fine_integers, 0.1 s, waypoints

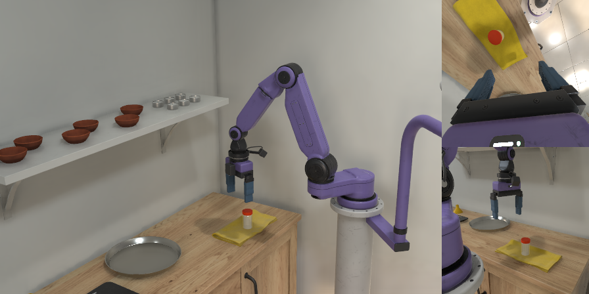R 346 -169 174, 0 0 -100, -40 92 0, 94. Camera 663 1489 896, -15 -94 -31, -99 16 -3
34592,-16939,17432,6348,-30763,68,9400

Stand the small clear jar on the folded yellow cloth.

36463,-13626,18877,6148,-30817,27,9400
